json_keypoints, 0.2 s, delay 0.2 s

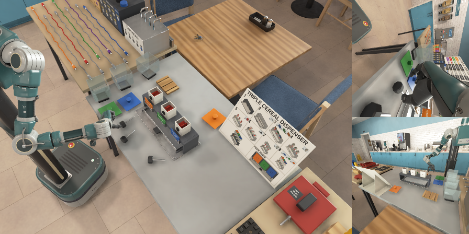R 230 -373 76, 60 -15 -79, 24 97 0, 35, tips 15 12 124, 15 81 125, 6 44 74, -9 40 66, -22 39 59. Base. Camera -283 -1125 1320, 48 33 -82, 57 -82 0
{"arm": {"points": [158.3, -354.9, 170.3, 223.8, -399.7, 76.2, 236.8, -346.1, 75.9], "thumb": [14.9, 12.1, 124.4], "index": [15.0, 81.1, 125.1], "middle": [6.4, 43.6, 74.2], "ring": [-9.5, 40.2, 65.8], "little": [-21.6, 39.5, 59.1]}, "base": [0.0, 0.0, 0.000]}

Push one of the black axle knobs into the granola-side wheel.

{"arm": {"points": [158.3, -354.1, 164.4, 223.5, -399.1, 70.1, 236.5, -345.6, 69.7], "index": [15.0, 81.3, 125.1], "middle": [6.3, 43.5, 73.9], "ring": [-9.5, 40.1, 65.4], "little": [-21.4, 39.5, 59.1]}}
